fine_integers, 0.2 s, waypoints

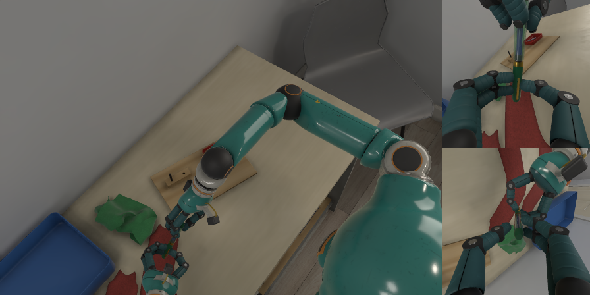R 515 112 964, 23 49 -84, 36 76 54, 16, tips 0 -17 145, 12 16 147, -12 16 146. L 539 153 891, 41 -85 -34, -88 -27 -40, 7, tips 0 14 129, 12 -11 130, -12 -11 130. Base. Camera 182 417 2010, 29 -46 -84, -88 -48 -4
51464,11172,96441,6324,28314,8261,1594,0,-1706,14534,1152,1582,14654,-1151,1614,14634,53937,15287,89097,16328,-16121,15232,717,0,1353,12890,1152,-1077,12974,-1152,-1070,12960,0,0,0

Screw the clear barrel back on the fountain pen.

51522,11200,96417,4841,28374,8072,1569,0,-1663,14532,1152,1542,14648,-1151,1625,14629,53932,15295,89082,16330,-16122,15231,0,0,119,12136,1152,-64,12392,-1152,-76,12454,3,-23,-2
